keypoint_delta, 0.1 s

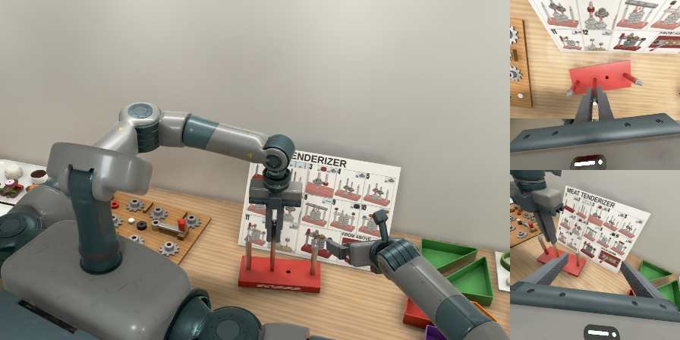R 270 941 1074, -14 54 83, 99 0 17, 128. L 74 1018 1180, 0 100 0, 100 0 -10, 12. Base. Camera 1169, 1 57 82, 100 -2 0

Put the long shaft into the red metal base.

R500500500 L501509501488500501511500498 B500500500
